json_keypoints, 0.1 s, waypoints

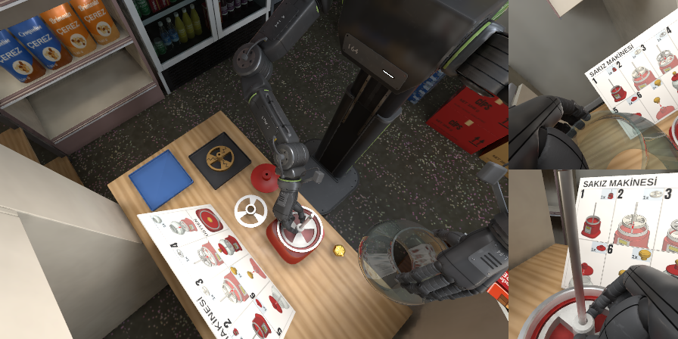R 515 182 994, -8 67 -74, 99 12 0, 8, tips 13 24 104, 13 52 105, 6 38 53, -9 36 47, -18 35 43. L 452 354 1237, 1 -14 -99, -100 -8 0, 81, tips 14 14 102, 18 -94 101, 3 -93 105, -11 -89 103, -24 -87 87. Base. Camera 682 199 1667, -25 -31 -92, -77 64 -1
{"right": {"points": [524.1, 101.1, 1082.6, 500.4, 179.8, 994.1, 528.6, 183.3, 994.2], "thumb": [13.4, 23.8, 104.1], "index": [13.4, 51.9, 105.1], "middle": [5.5, 37.7, 53.0], "ring": [-8.7, 35.9, 46.6], "little": [-18.4, 35.0, 42.7]}, "left": {"points": [451.0, 370.4, 1356.3, 401.7, 350.1, 1237.6, 502.0, 357.7, 1237.3], "thumb": [13.6, 13.7, 102.0], "index": [18.0, -93.8, 101.1], "middle": [3.5, -93.1, 105.2], "ring": [-10.6, -89.1, 102.7], "little": [-24.0, -86.6, 86.5]}, "base": [0.0, 0.0, 0.000]}

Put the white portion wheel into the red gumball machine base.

{"right": {"points": [523.7, 100.5, 1082.3, 501.2, 179.9, 994.2, 527.7, 183.0, 994.2], "thumb": [12.9, 23.2, 104.1], "index": [13.3, 52.0, 105.1], "ring": [-8.5, 34.9, 47.7], "little": [-17.7, 33.6, 44.0]}, "left": {"points": [450.7, 369.5, 1357.2, 401.4, 349.2, 1238.5, 501.7, 356.8, 1238.2], "thumb": [11.5, -3.2, 104.9], "index": [18.0, -80.6, 104.6], "middle": [3.4, -78.0, 106.9], "ring": [-8.9, -82.8, 103.8], "little": [-24.0, -86.8, 86.8]}, "base": [0.4, 0.5, 0.001]}
